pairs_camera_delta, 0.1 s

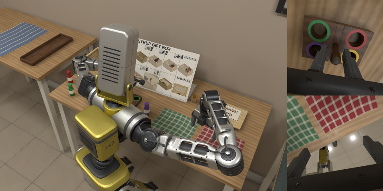R 275 164 1247, 1 74 67, 68 49 -55, 110. L -87 10 1611, 0 74 67, -48 59 -65, 32. Base. Camera 1150, 0 -74 -67

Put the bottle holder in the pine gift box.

R: position x=+0 y=+0 z=+0 | L: position x=+0 y=+0 z=+0 rotation rx=+0.1 ry=+0.1 rz=+0.0 grip=-32 | base forward=+0 left=+0 turn_left=+0.0
